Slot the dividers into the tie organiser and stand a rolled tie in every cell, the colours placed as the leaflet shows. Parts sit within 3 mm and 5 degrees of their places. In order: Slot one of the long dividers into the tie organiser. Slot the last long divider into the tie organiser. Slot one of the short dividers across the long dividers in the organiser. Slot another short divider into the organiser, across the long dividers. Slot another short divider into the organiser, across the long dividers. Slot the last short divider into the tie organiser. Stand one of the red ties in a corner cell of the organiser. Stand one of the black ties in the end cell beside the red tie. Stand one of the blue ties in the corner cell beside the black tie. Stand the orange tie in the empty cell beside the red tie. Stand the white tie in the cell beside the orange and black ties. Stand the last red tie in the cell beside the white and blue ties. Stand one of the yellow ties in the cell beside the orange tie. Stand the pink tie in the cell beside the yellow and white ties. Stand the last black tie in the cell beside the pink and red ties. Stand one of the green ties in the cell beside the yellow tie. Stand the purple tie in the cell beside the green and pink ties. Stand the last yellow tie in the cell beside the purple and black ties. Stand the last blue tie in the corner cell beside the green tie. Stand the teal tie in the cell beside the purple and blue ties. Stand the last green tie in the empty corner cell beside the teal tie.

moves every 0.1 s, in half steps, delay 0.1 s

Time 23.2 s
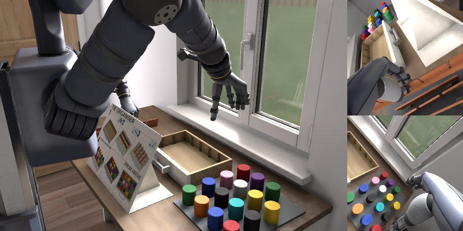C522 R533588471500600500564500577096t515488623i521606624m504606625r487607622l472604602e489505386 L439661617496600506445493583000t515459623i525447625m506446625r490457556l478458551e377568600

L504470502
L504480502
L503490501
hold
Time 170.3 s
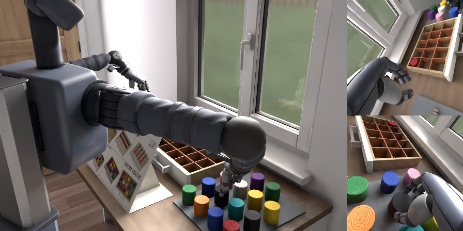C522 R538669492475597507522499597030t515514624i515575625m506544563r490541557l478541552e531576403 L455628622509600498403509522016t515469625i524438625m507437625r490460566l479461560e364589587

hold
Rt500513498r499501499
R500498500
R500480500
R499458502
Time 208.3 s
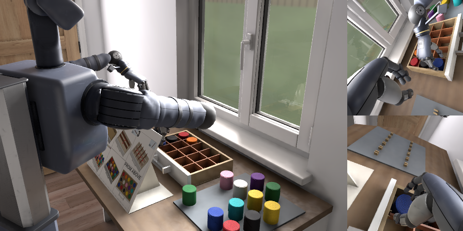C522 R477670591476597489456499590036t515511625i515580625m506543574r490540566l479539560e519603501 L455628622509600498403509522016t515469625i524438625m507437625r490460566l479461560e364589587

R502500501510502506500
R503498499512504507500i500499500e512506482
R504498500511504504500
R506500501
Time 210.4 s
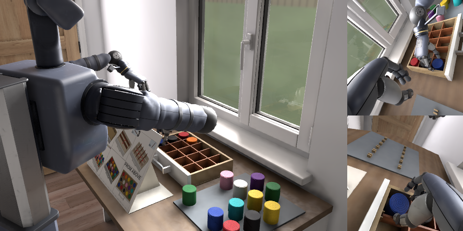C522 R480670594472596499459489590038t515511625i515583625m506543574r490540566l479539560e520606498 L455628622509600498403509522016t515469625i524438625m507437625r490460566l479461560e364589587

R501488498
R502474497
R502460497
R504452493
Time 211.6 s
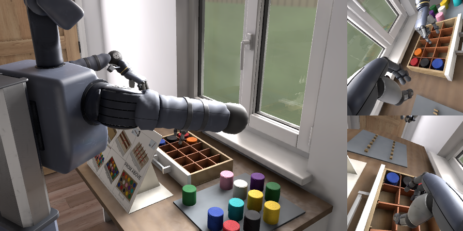C522 R501657569472596501474491596037t515511625i515583625m506543574r490540566l479539560e539594473 L455629622509600498403509522016t515469625i524438625m507437625r490460566l479461560e364589587

R563500425497516501500
R565500424498516499500
R564500423497516498500
R561502424496518500500
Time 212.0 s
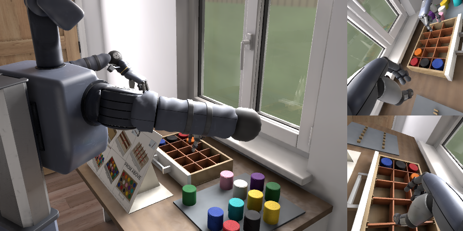C522 R516657552473596503486493599037t515511625i515583625m506543574r490540566l479539560e543591454 L455628622509600498403509522016t515469625i524438625m507437625r490460566l479461560e364589587

R562500427497518501500
R562500427497516501500e496476429
R562502427497516501500
R564502426497518501500
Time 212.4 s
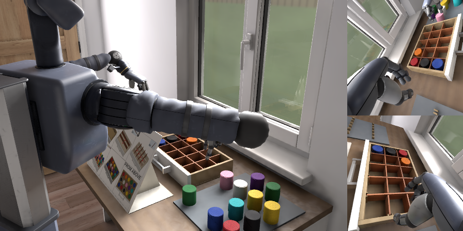C522 R529657536473596505500495600037t515511625i515583625m506543574r490540566l479539560e543587436 L455628622509600498403509522016t515469625i524438625m507437625r490460566l479461560e364589587

R564502423496518500500
R563500425497516498500
R564498426498516499500
R566500427497516501500
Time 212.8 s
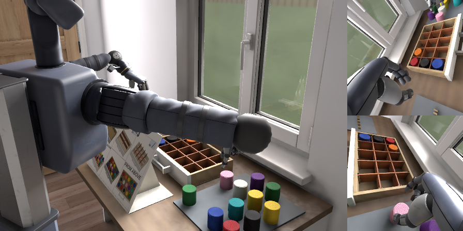C522 R544658519475596507513497599037t515511625i515583625m506543574r490540566l479539560e540582422 L455628622509600498403509522016t515469625i524438625m507437625r490460566l479461560e364589587

R562508429497514501500
R556518437498510499500
R533532461
R511540485
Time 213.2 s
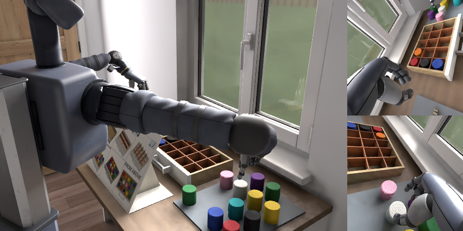C522 R556660505475597508522498597037t515511625i515583625m506543574r490540566l479539560e537579413 L455628622509600498403509522016t515469625i524438625m507437625r490460566l479461560e364589587

R501528498
hold
hold
hold
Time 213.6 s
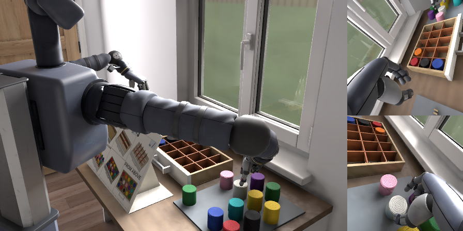C522 R557665504475597508522498598037t515511625i515583625m506543574r490540566l479539560e537580414 L455629622509600498403509522016t515469625i524438625m507437625r490460566l479461560e364589587

hold
R497508501t500497500i500502500
R497518501
R498524499t500498500
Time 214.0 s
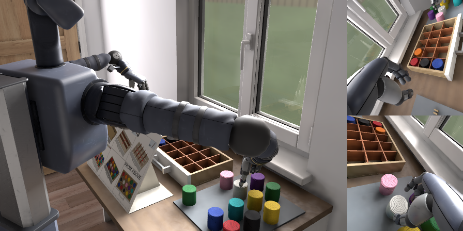C522 R557666504475597508522498598039t515510625i515584625m506543574r490540566l479539560e537580414 L455628622509600498403509522016t515469625i524438625m507437625r490460566l479461560e364589587

R499526497
R498522499
R497516501
hold
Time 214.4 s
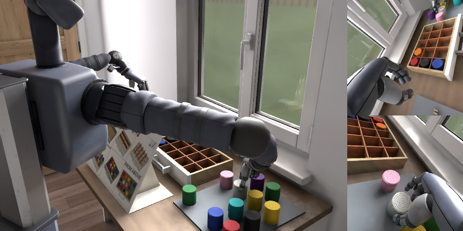C522 R556671504475597508522498598041t515509625i515585625m506543574r490540566l479539560e538582416 L455628622509600498403509522016t515469625i524438625m507437625r490460566l479461560e364589587

R501502498
hold
hold
Rt500504500i500496500
Rt500505500i500495500
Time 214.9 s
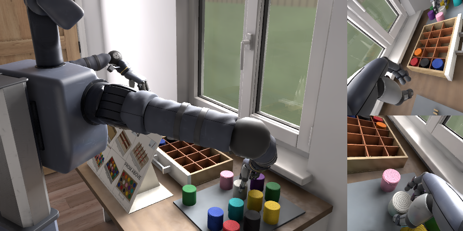C522 R556672504475597508522498598041t515509625i515585625m506543574r490540566l479539560e538583416 L455628622509600498403509522016t515469625i524438625m507437625r490460566l479461560e364589587

Ri500495500
Rt500503500i500495500
Rt500503500i500495500
Rt500503500i500495500
Rt500499500i500499500
Rt500504499i500495499l500500499
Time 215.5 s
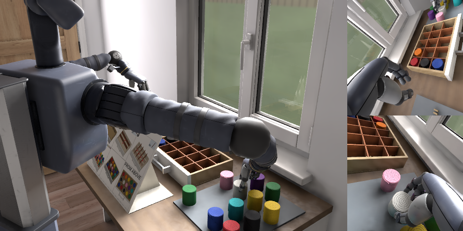C522 R556672504475597508522498598031t515514625i515577626m506543574r490540566l479539560e538583416 L455628622509600498403509522016t515469625i524438625m507437625r490460566l479461560e364589587

Rt501509499i501491499m500500497r500500497l500500498
Rt500512499i501489499l501500497
Rm500500497r500500497
R500496500t500513498i501488498m500500497r500500497l501501497
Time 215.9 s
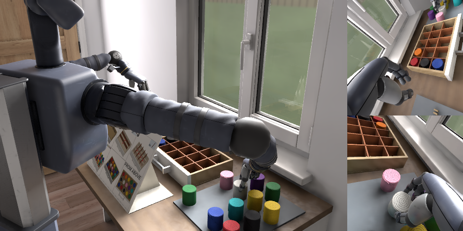C522 R556672504475597508522498598030t515515624i515576625m506544571r490540563l479539557e538583416 L455628622509600498403509522016t515469625i524438625m507437625r490460566l479461560e364589587

R500480500t501513498m500500497
R500460500m500500497r500500497l500500498
R500436500m500500497r500500497l500500498
R498420503
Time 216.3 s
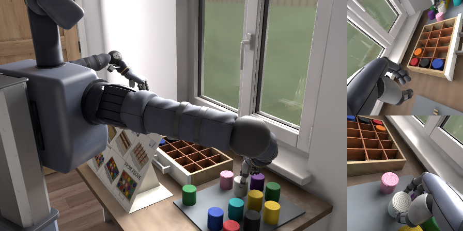C522 R556666504475597508522498598029t515515624i515576625m507544567r490540560l479539554e537581414 L455628622509600498403509522016t515469625i524438625m507437625r490460566l479461560e364589587

R484424521m500500497r500501498l500501498
R468440541
R460468560
R457492572m500501498r500501499l500501499
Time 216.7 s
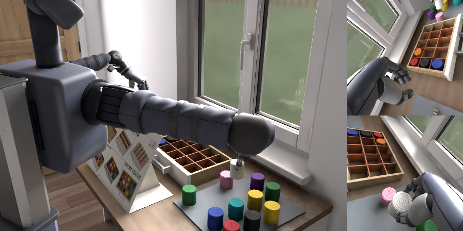C522 R552651510476597508522498597029t515515624i515576625m507544564r490541558l479540552e536578411 L455628622509600498403509522016t515469625i524438625m507437625r490460566l479461560e364589587

R455500576e522516551
R454500575
R452496574r499501499
R450498573500502500500
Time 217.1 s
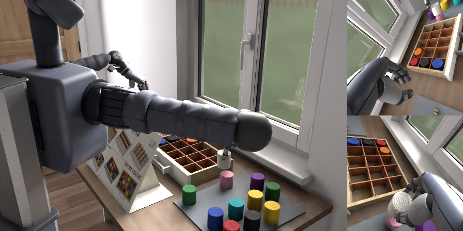C522 R542651526475597507522498598030t515515624i515576625m507545563r490542557l479541551e540581422 L455628622509600498403509522016t515469625i524438625m507437625r490460566l479461560e364589587

R450496573
R449496575
R451498576
R453498577e505510576
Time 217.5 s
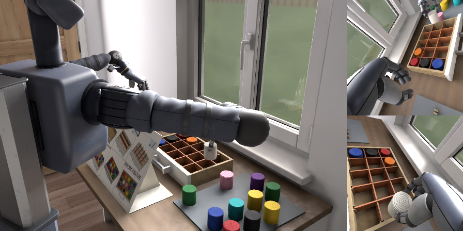C522 R531651543475597507523498597030t515515624i515576625m507545563r490542556l478541551e543585436 L455628622509600498403509522016t515469625i524438625m507437625r490460566l479461560e364589587

R453498577
R449502575
R450502573
R455496573
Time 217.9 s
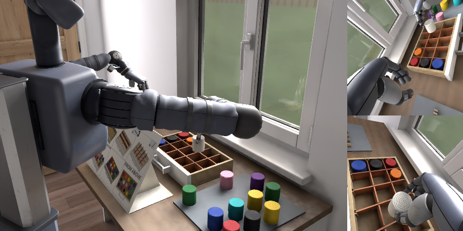C522 R520651560475597507523499597030t515515624i515576625m507545563r490542556l478541551e543588453 L455628622509600498403509522016t515469625i524438625m507437625r490460566l479461560e364589587

R455496573
R452500574500502500500e480508581
R451500576e476506580
R453502572e471508576
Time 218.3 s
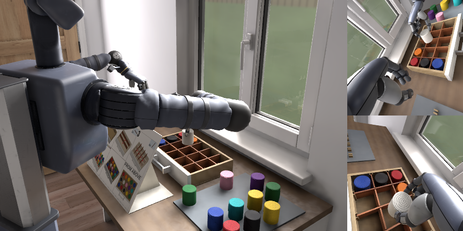C522 R510651576475597507523499597030t515515624i515576625m507545563r490542556l478541551e540591470 L455629622509600498403509522016t515469625i524438625m507437625r490460566l479461560e364589587

R463510555
R477522533
R489536515
R498548503
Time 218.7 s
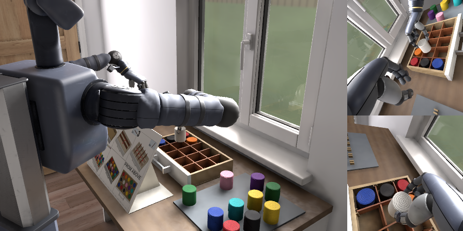C522 R503654587475597507523499597030t515515624i515576625m507545563r490542556l478541551e534594484 L455628623509600498403509522016t515469625i524438625m507437625r490460566l479461560e364589587

R501554498
R500552500
R500542500
R501530498
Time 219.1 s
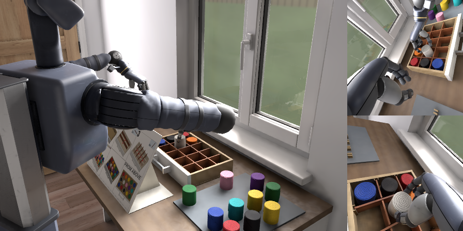C522 R502666587475597507523499597030t515515624i515576625m507545563r490542556l478541551e532600485 L455628622509600498403509522016t515469625i524438625m507437625r490460566l479461560e364589587

R501514498
hold
Rt500512499r500501499
hold
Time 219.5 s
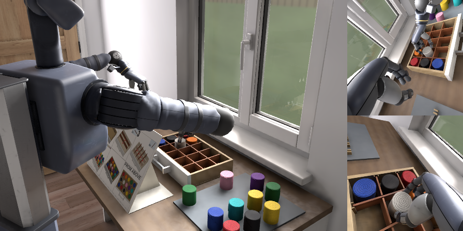C522 R503669587475597507523499597030t515515624i515576625m507545563r490542556l478541551e531602485 L455628622509600498403509522016t515469625i524438625m507437625r490460566l479461560e364589587

R500500500
R498506499
R497510498
R497512498e499500502
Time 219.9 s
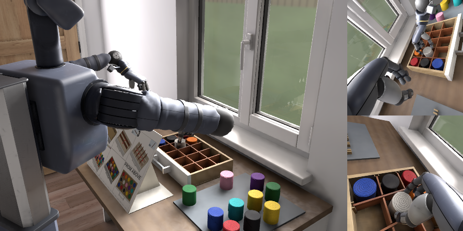C522 R502670587475597507523499597030t515515625i515575625m507545563r490543556l478541551e531602485 L455628622509600498403509522016t515469625i524438625m507437625r490460566l479461560e364589587

R498512499
R500510500
R500506500
R500502500
